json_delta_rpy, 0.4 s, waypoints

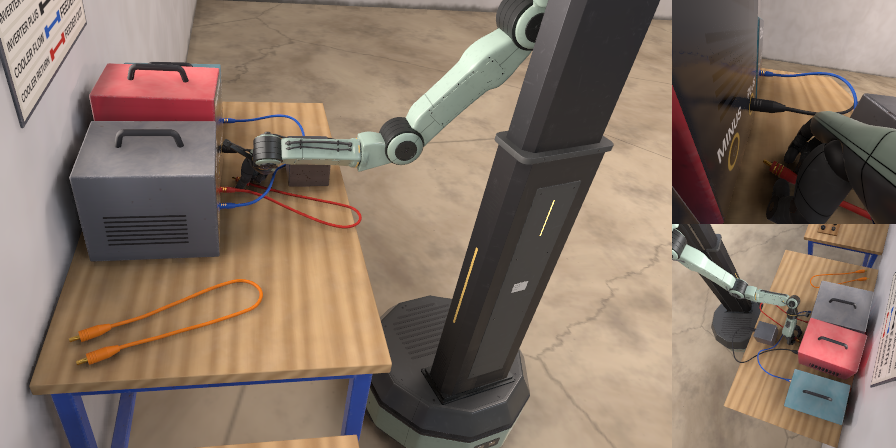R 365 610 803, 24 35 -91, 82 -58 0, 15, tips 22 33 129, 23 80 131, 8 53 90, -13 48 80. Base. Camera -962 941 1725, 71 -34 -61, -37 -92 8

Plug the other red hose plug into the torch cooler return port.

{"arm": {"position": {"x": 0.1, "y": 0.7, "z": -7.2}, "rotation": {"roll": 0.1, "pitch": 0.0, "yaw": 0.0}, "grip": 0.12, "thumb": {"thumb_x": 0.2, "thumb_y": 0.6, "thumb_z": -0.3}, "index": {"index_x": 0.0, "index_y": 0.1, "index_z": 0.1}, "middle": {"middle_x": 0.0, "middle_y": 0.7, "middle_z": -0.2}, "ring": {"ring_x": 0.0, "ring_y": 0.1, "ring_z": 0.6}}, "base": {"forward": -0.1, "left": 0.0, "turn_left": 0.0}}
